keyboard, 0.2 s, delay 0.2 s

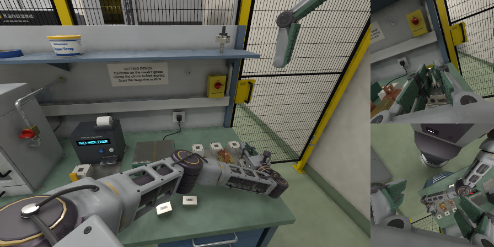R 177 43 183, 0 100 0, -79 0 61, 112. L 306 537 638, -21 -1 98, 98 2 21, 19. Camera 653, 0 52 85, 100 0 0

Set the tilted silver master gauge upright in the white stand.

L> z29
